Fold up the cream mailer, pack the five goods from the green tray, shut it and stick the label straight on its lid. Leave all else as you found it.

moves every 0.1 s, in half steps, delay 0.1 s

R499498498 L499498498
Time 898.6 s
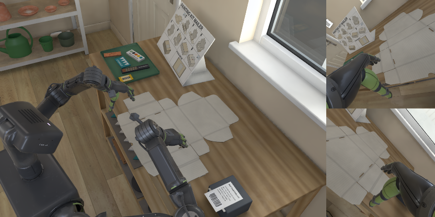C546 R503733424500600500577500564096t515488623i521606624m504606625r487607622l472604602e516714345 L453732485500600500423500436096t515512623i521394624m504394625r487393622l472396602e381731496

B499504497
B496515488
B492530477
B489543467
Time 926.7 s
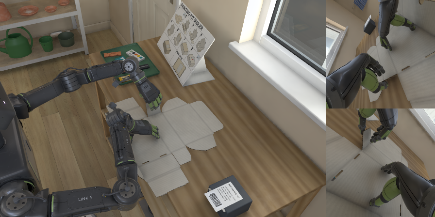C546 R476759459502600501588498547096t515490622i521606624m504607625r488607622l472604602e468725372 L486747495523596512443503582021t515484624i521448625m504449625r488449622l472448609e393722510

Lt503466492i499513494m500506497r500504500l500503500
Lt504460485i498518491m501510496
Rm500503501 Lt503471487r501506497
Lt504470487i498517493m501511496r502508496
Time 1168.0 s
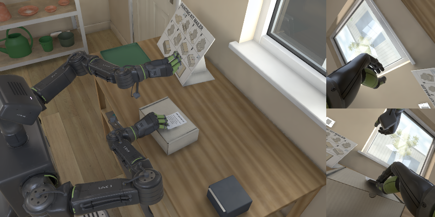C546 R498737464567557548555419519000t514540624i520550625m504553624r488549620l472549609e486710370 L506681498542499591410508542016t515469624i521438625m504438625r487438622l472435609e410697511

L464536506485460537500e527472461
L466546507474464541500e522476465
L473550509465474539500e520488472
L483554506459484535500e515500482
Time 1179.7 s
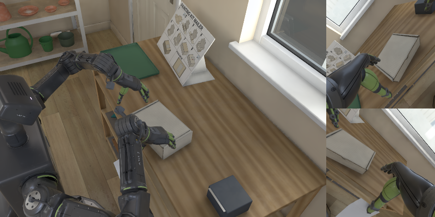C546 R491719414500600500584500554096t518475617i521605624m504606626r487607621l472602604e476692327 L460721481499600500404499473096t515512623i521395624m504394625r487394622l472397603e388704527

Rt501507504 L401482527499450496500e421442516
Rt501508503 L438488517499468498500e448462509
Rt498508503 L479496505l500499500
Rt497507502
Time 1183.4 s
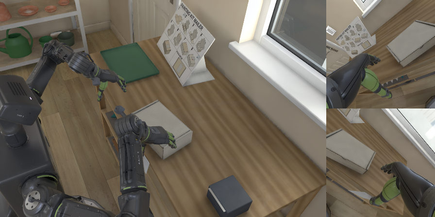C546 R491718414499600500584501554096t516493623i521606624m504606626r487607621l472604603e477691327 L444719486501600500416501445096t515512623i521395624m504394625r487393622l472395602e377696529

hold
hold
hold
hold
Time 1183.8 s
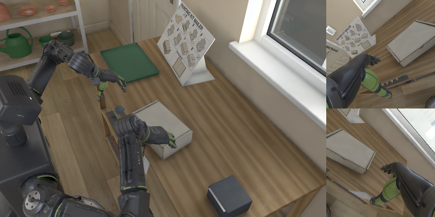C546 R491718414499600500584501554096t515493623i521606624m504606626r487607621l472604603e477691327 L444719486501600500416501446096t515512623i521395624m504394625r487393622l472395602e377696529

hold
Rt501500501
hold
Rt501500500
hold
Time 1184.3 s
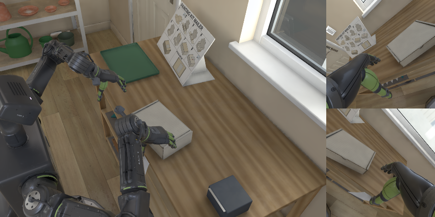C546 R491718414499600500584501554096t516493624i521606624m504606626r487607621l472604603e477691327 L444719486501600500416501446096t515512623i521395624m504394625r487393622l472395602e377696529

Rt500499499
hold
Rt500499500
Rt500500501
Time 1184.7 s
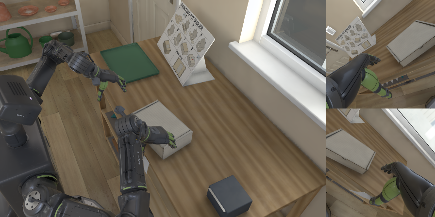C546 R491718414499600500584501554096t516492623i521606624m504606626r487607621l472604603e477691327 L444719486501600500416501446096t515512623i521395624m504394625r487393622l472395602e377696529

hold
Rt500501500
Rt500500499
hold
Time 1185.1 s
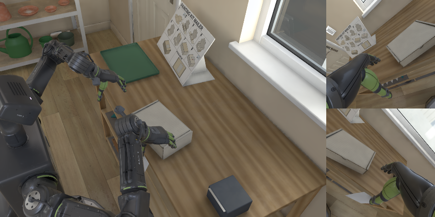C546 R491718414499600500584501554096t516493624i521606624m504606626r487607621l472604603e477691327 L444719486501600500416501446096t515512623i521395624m504394625r487393622l472395602e377696529

hold
hold
hold
Rt499500500
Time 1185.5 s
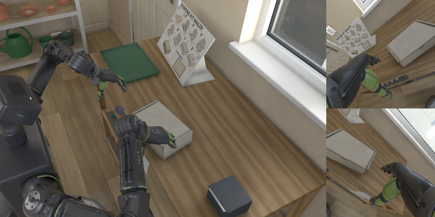C546 R491718414499600500584501554096t516492623i521606624m504606626r487607621l472604603e477691327 L444719486501600500416501446096t515512623i521395624m504394625r487393622l472395602e377696529

hold
hold
hold
hold
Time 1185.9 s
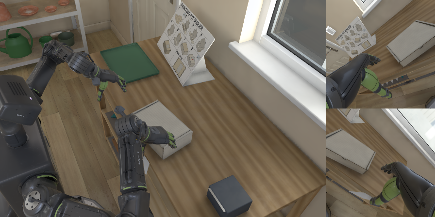C546 R491718414499600500584501554096t515492623i521606624m504606626r487607621l472604603e477691327 L444719486501600500416501446096t515512623i521395624m504394625r487393622l472395602e377696529

hold
hold
Rt501500500
hold
hold
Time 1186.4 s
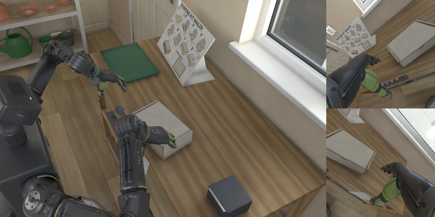C546 R491718414499600500584501554096t515492623i521606624m504606626r487607621l472604603e477691327 L444719486501600500416501446096t515512623i521395624m504394625r487393622l472395602e377696529

hold
hold
hold
hold
hold
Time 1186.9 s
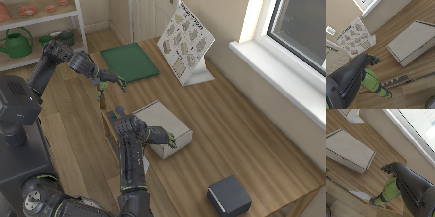C546 R491718414499600500584501554096t516492623i521606624m504606626r487607621l472604603e477691327 L444719486501600500416501446096t515512623i521395624m504394625r487393622l472395602e377696529

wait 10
Rt499500500
hold
hold
hold
hold
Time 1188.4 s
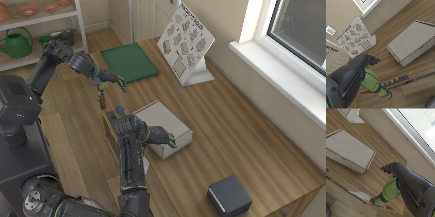C546 R491718414499600500584501554096t515492623i521606624m504606626r487607621l472604603e477691327 L444719486501600500416501446096t515512623i521395624m504394625r487393622l472395602e377696529

hold
Rt501500500
hold
hold
hold
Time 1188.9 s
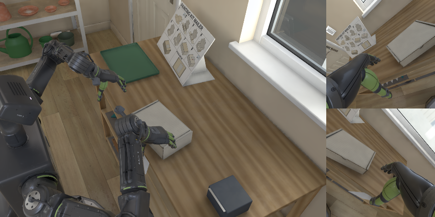C546 R491718414499600500584501554096t516492623i521606624m504606626r487607621l472604603e477691327 L444719486501600500416501446096t515512623i521395624m504394625r487393622l472395602e377696529

hold
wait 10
Rt499500500
hold
hold
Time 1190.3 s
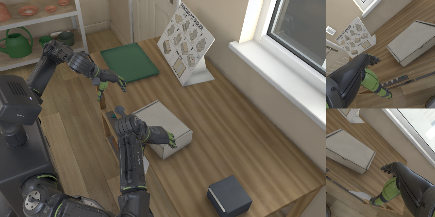C546 R491718414499600500584501554096t515492623i521606624m504606626r487607621l472604603e477691327 L444719486501600500416501445096t515512623i521395624m504394625r487393622l472395602e377696529

hold
hold
hold
Rt501500500
hold
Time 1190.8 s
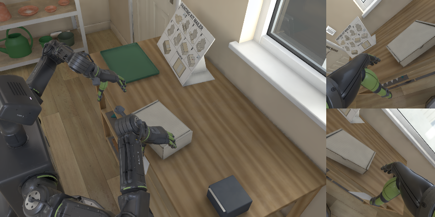C546 R491718414499600500584501554096t515492623i521606624m504606626r487607621l472604603e477691327 L444719486501600500416501446096t515512623i521395624m504394625r487393622l472395602e377696529

hold
hold
hold
hold
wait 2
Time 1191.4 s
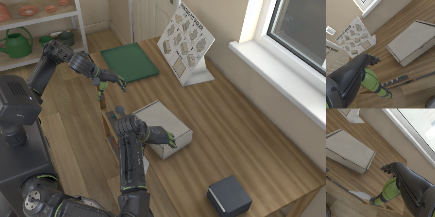C546 R491718414499600500584501554096t516492623i521606624m504606626r487607621l472604603e477691327 L444719486501600500416501446096t515512623i521395624m504394625r487393622l472395602e377696529

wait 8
Rt499500500
hold
hold
hold
hold
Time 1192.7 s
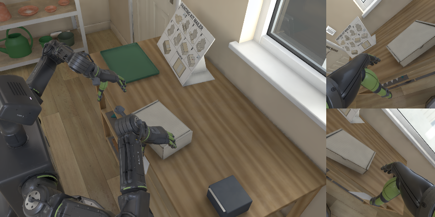C546 R491718414499600500584501554096t515492623i521606624m504606626r487607621l472604603e477691327 L444719486501600500416501446096t515512623i521395624m504394625r487393622l472395602e377696529

hold
Rt501500500
hold
hold
hold
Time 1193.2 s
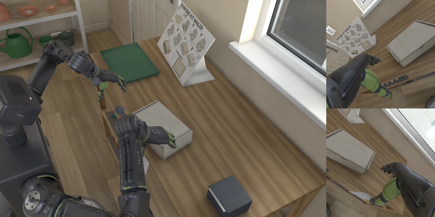C546 R491718414499600500584501554096t516492623i521606624m504606626r487607621l472604603e477691327 L444719486501600500416501446096t515512623i521395624m504394625r487393622l472395602e377696529

hold
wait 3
Rt499507502i500495501m500495499r500494500l500496502
Rt499506502m500495500
Ri500493501r500494500l500496502
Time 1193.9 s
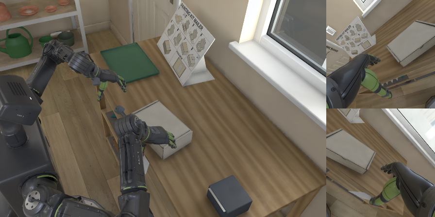C546 R491718414499600500584501554096t516493623i521605625m504605625r487606621l472603603e477691327 L444719486501600500416501446096t515512623i521395624m504394625r487393622l472395602e377696529

Rt500501500i500494500m500494500r500494500l500495502
Rt500499500i500495500m500495500r500494500l500495502
Ri500496500m500495500r500494500l500495502
Ri500495500m500495500r500494500l500494501
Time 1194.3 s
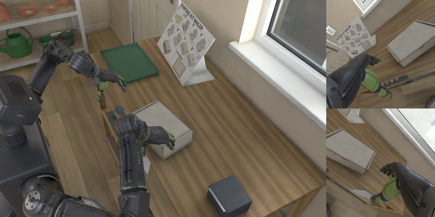C546 R491718414499600500584501554084t515497625i521595625m504597625r487596621l473591609e477691327 L444719486501600500416501446096t515512623i521395624m504394625r487393622l472395602e377696529

Ri500495500m500495500r500494500
Ri500495500m500495500r500494500
Ri500495500m500495500r500494500l499501499
Ri500495500m500495500r500494500l499503498
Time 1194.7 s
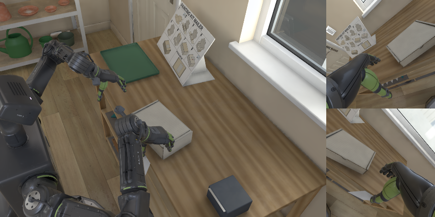C546 R491718414499600500584501554079t515497625i521590625m504592625r487590621l474583611e477691327 L444719486501600500416501446096t515512623i521395624m504394625r487393622l472395602e377696529

Ri500495500m500495500r500494500l499503498
Rt500499500i500495500m500495500r500495500l499508498
Ri500495500m500495500r500495500
Ri500495500m500495500r500495500
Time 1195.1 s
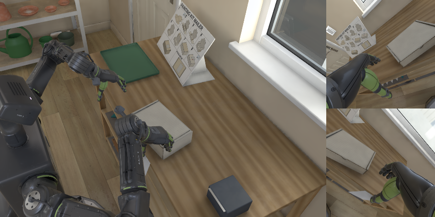C546 R491718414499600500584501554073t515496625i521583625m504586625r487582621l473586610e477691327 L444719486501600500416501446096t515512623i521395624m504394625r487393622l472395602e377696529

Ri500495500m500495500r500495500
Ri500495500m500495500r500495500
Ri500495500m500495500r500495500
Ri500495500m500495500r500495500
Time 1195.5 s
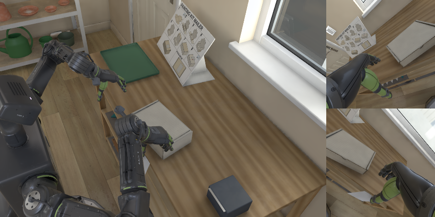C546 R491718414499600500584501554069t515495625i521578625m504580625r487577621l473590609e477691327 L444719486501600500416501445096t515512623i521395624m504394625r487393622l472395602e377696529

Ri500495500m500495500r500496500
Ri500495500m500495500r500496500
Ri500495500m500495500r500496500
Ri500495500m500495500r500496500
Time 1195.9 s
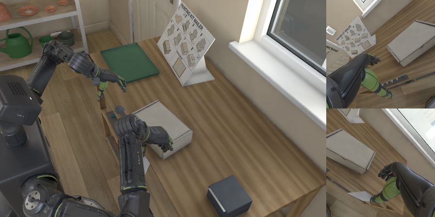C546 R491718414499600500584501554062t515495625i521571625m504573625r487571621l473590609e477691327 L444719486501600500416501446096t515512623i521395624m504394625r487393622l472395602e377696529

Ri500495500m500495500r500496500
Ri500495500m500495500r500496500
Ri500495500m500495500r500496500
Ri500495500m500495500r500496500
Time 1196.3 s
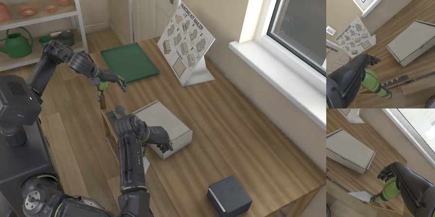C546 R491718414499600500584501554056t515495625i521565625m504567625r488566621l473590609e477691327 L444719486501600500416501446096t515512623i521395624m504394625r487393622l472395602e377696529

Ri500495500m500495500r500496500
Ri500495500m500495500r500496500
Ri500495500m500495500r500496500
Ri500494500m500495500r500496500
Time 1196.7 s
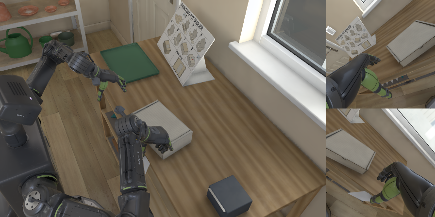C546 R491718414499600500584501554050t515495625i521559626m504561625r488561621l472590609e477691327 L444719486501600500416501446096t515512623i521395624m504394625r487393622l472395602e377696529

Ri500494500m500495500r500496500
Ri500494500m500495500r500496500
Rm500495500r500496500
Rm500495500r500495500
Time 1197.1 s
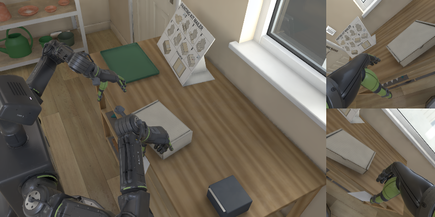C546 R491718414499600500584501554043t515496625i521553626m504555626r488556621l472590609e477691327 L444719486501600500416501446096t515512623i521395624m504394625r487393622l472395602e377696529

Rt500504501i500497499m500500499r500492500
Rt500509501i500496498m500500499
Rt500512501i500495497m500500498
Rt500509501m500499499
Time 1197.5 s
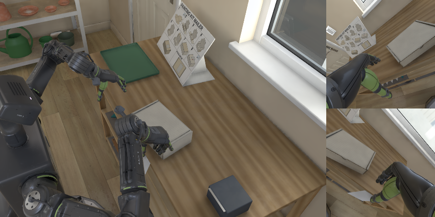C546 R491718414499600500584501554037t515499625i521549625m504553625r488549622l472590609e477691327 L444719486501600500416501446096t515512623i521395624m504394625r487393622l472395602e377696529

Rt500506500i500498499m500498499r500499500
Ri500498500
Rt500502500m500499500
Rt500502500i500498500m500498500
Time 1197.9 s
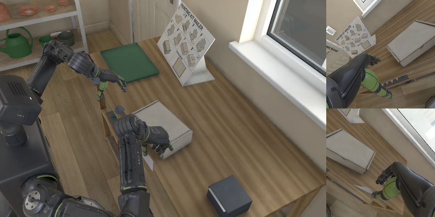C546 R491718414499600500584501554024t515509626i521545623m504551624r488547622l472590609e477691327 L444719486501600500416501446096t515512623i521395624m504394625r487393622l472395602e377696529

Rt500513498i499496499m500492500
Rt500514498
Rt500512498
Rt500506499
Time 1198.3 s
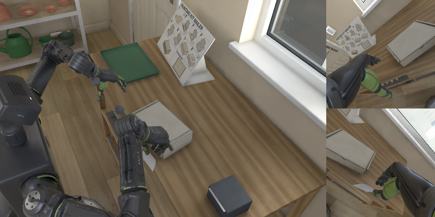C546 R491718414499600500584501554010t515519625i520542622m504545624r488547621l472590609e477691327 L444719486501600500416501446096t515512623i521395624m504394625r487393622l472395602e377696529

Rt500503499
Rt500502499
hold
hold
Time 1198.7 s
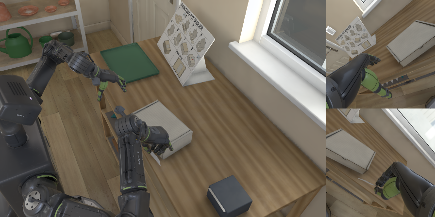C546 R491718414499600500584501554002t516525623i520541622m504543624r488547621l472590609e477691327 L444719486501600500416501446096t515512623i521395624m504394625r487393622l472395602e377696529

hold
hold
hold
hold
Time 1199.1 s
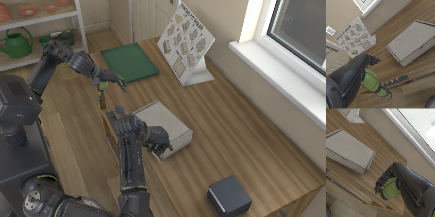C546 R491718414499600500584501554001t516525623i520541622m504543624r488547621l472590609e477691327 L444719486501600500416501446096t515512623i521395624m504394625r487393622l472395602e377696529

hold
hold
hold
hold
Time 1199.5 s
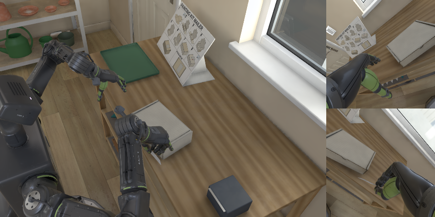C546 R491718414499600500584501554001t516525623i520541622m504543624r488547621l472590609e477691327 L444719486501600500416501446096t515512623i521395624m504394625r487393622l472395602e377696529

hold
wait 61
R489490512508500480500t500502500i500499500
R481484525516502461500t500505499i500498499m500499499
R477482533520502453500t500506499i500498499e499484509
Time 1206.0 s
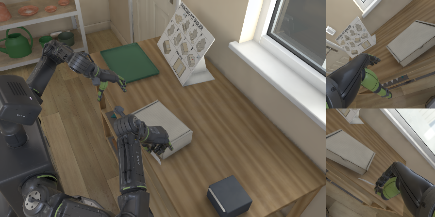C546 R491718415505600502584495554001t516526623i520540622m504543624r488547621l472590609e476691327 L444719486501600500416501446096t515512623i521395624m504394625r487393622l472395602e377696529

R480484534520502453500i500498499e502484518
R482486534521502455500e507490527 L498498501
R484486535521502455500i500497499e511490539
R487486538523504454500e515492552
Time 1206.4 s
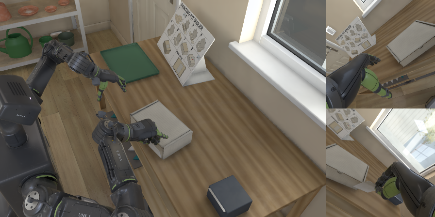C546 R488714423539591517577458549000t516528623i520540622m504543623r488547621l472590609e477688331 L444719486501600500416501446096t515512623i521395624m504394625r487393622l472395602e377696529

R489488544523504456500e518496566
R495494554526504458500t501504499e521504582
R501500565528504459500i499499499e520510597
R506504574530504465500e517520606
